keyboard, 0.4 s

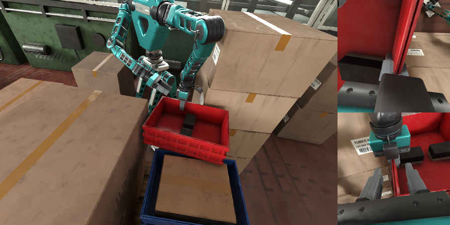R 33 509 772, 85 42 -32, -30 -11 -95, 47. L 128 603 734, -1 100 -9, 30 9 95, 8. Camera 1349, 5 66 75, 100 -7 0

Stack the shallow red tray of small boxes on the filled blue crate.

R> a32 r27 w12 L> a3 r7 s45 i1 q2 x8
